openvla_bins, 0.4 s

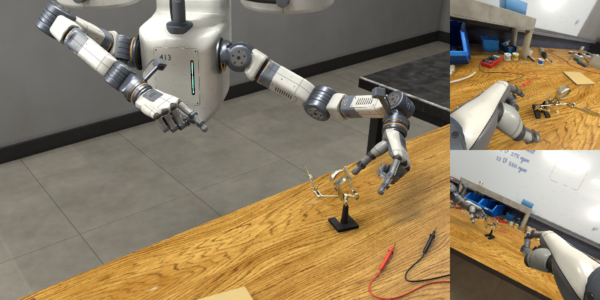R -89 -36 1319, 52 83 22, 52 -9 -85, 0, tips 33 78 94, 28 110 121, 5 41 64, -10 38 59, -22 37 55. L 341 70 1315, -67 74 4, -41 -42 81, 57, tips 15 2 125, 15 -95 126, 6 -44 74, -10 -40 66, -22 -39 59. Camera 761, -2 -89 -46

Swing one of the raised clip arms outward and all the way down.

169 130 131 115 97 159 0 128 128 128 128 128 128 128 128 128 128 128 128 128 128 128 128 164 113 139 155 116 150 128 128 128 128 128 128 128 128 128 128 128 128 128 128 128
